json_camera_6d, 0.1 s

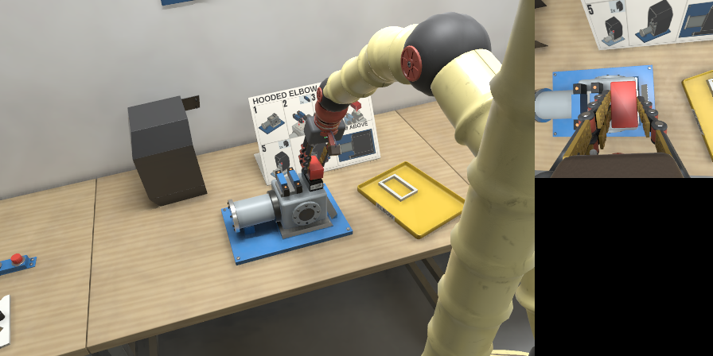R 130 -45 1218, -9 53 84, 97 -16 21, 40. Base. Camera 969, -9 -76 -64
{"arm": {"position": [0.130, -0.045, 1.218], "rotation": [-0.240, -0.833, 0.499, 0.966, -0.156, 0.205], "gripper": 0.040}, "base": [0.000, 0.000, 0.000]}

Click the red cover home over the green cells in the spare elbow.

{"arm": {"position": [0.130, -0.042, 1.219], "rotation": [-0.240, -0.833, 0.498, 0.966, -0.156, 0.205], "gripper": 0.032}, "base": [0.000, 0.000, 0.000]}
